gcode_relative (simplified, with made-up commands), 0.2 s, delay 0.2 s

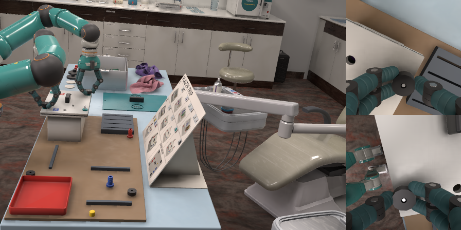R 331 51 150, 0 0 -100, 99 -16 0, 16, tips 0 -18 144, 12 14 146, -12 15 146. L 473 221 150, -1 0 -100, 92 38 -1, 17, tips 0 20 145, 12 -14 146, -12 -15 146. Base. Camera 571 -1431 720, 14 92 -37, 99 -11 10

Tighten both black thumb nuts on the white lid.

T1 G91 G1 X0.4 Y0.4 Z0.5 A-0.3 B-0.2 C-24.3 S0.9
T2 G91 G1 X-0.6 Y-1.4 Z-0.2 A-0.5 B0.2 C-22.0 S1.8
